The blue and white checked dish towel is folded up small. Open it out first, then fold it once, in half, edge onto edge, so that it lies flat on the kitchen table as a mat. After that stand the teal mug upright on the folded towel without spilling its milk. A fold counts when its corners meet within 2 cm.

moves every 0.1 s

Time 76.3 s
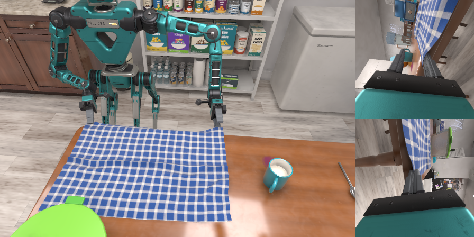C543 R398689441522530407507405470002e328675537 L547683431500507400500600507050e542613519

hold
hold
L500503500500500500488
L500506499500500500476
L500507499
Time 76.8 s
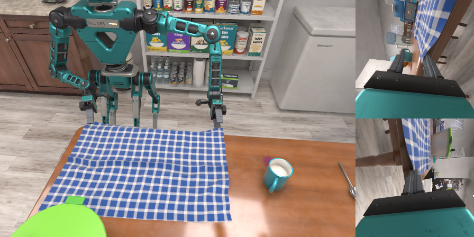C543 R398689441522530407507405470002e328675537 L547684431500506400500600506045e541614518

L500506500500500500460
L500506500500500500464
L500506499
L500506499
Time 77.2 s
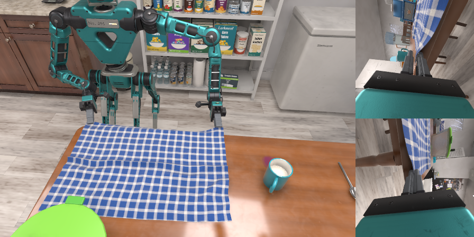C543 R398689441522530407507405470002e328675537 L547687431500506400500600506009e541616515

L500505499
hold
L500501500
hold
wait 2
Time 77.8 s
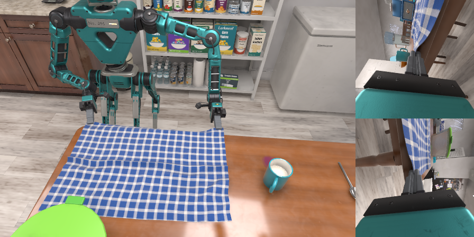C543 R398689441522530407507405470002e328675537 L547688431500506400500600506002e540617514

R500492500502501500500 L500492499504500500500
R500483499505501500500 L500484498507500500500
R501475499507500500500 L500478498509500499500
R500471498508500501500 L500474497511500499500
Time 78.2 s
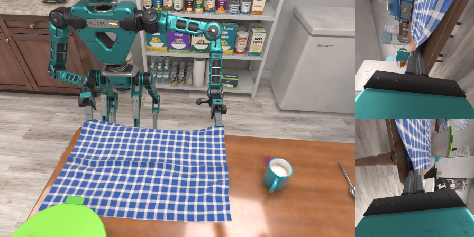C543 R398683440521536409507407464002e328675533 L547682430500515401500599515002e543610522

R500466497508501501500e502496472 L500468495513500499500
R500463495508501501500 L499464493513501499500
R500460491508500501500 L499460489513501500500
R499459489508500501500e513490461 L500460487512500500500
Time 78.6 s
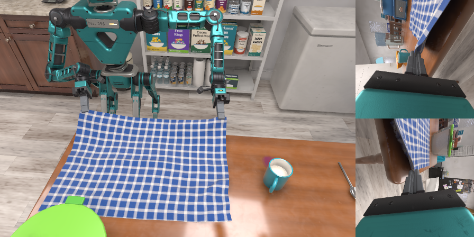C543 R398666438520547414508412453002e331673520 L547666427500534406501594534002e544603537

R499468491506500501500e510490468 L500469489509500500500
R500478494503500501500e508493479 L499479493506500500500
R500483496502500501500e507494484 L499484495504500500500
R499483496502500501500e507494484 L499483495504500500500
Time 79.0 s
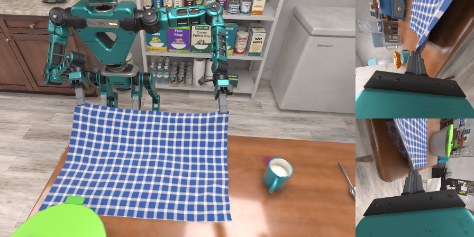C543 R398655435519553418509415448002e335669509 L547655423500544410501590544002e543596538

R499483495503500500500e507493484 L500482494504500500500
R499479495503500500500e509491480 L499479494504500500500
R500471495503501501500e513486474 L500470493505500500500
R500465495503501501500e515482470 L499464492506500500500
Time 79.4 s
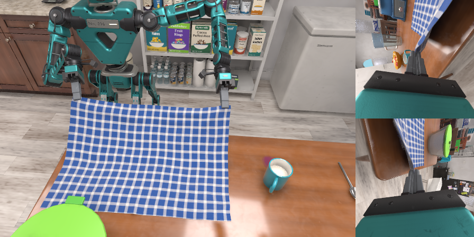C543 R398645433519557420510418444002e339665500 L547645421500550413501587550002e541583533

R499458495503500501500e517476468 L499457493506500500500
R499452496503500501500e519471465 L498451495506501500500
R500448498e520466465 L499447498505500500500e486470502
R500448499502500500500e514460466 L501447499504500500500e486474503
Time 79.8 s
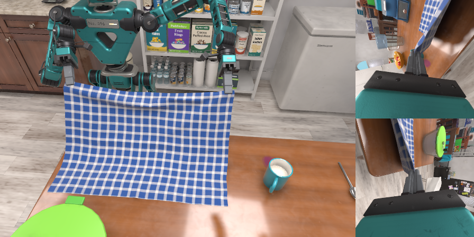C543 R397624431518560422511420441002e347652485 L546624418500557418501582557002e535569532

R501449502e487442465 L501449502503500500500e490482506
R501451505e468427469 L501452505502500500500
R499455509e468429480 L501454509502500500500e495493512
R500458512501500500500e478436489 L501457512e497496513
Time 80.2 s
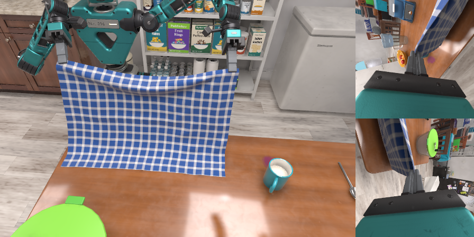C543 R397603434517561423511421440002e339624472 L546602421500561421501579561002e531563536

R501459514e485441495 L502460515e495493513
R502461516e489446499 L502461516e496495513
R501464516e492452503 L502463516e500501511
R501466515e495457505 L502466515
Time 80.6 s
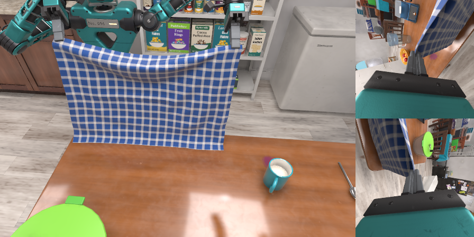C543 R398585440517561423511421440002e334599471 L547585428500561421502579561002e530561542

R501472512e496465506 L501473512
R501480509e495472507 L500480508
R501489504e497483505 L501489504
R500496501
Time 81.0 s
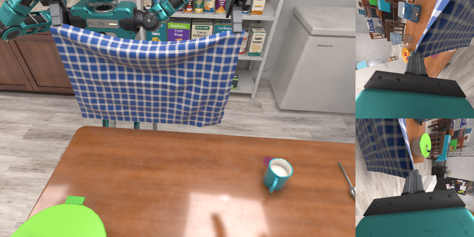C543 R398576445517561423511421440002e332587474 L547576432500561421501579561002e528560544

hold
L500500500
hold
hold
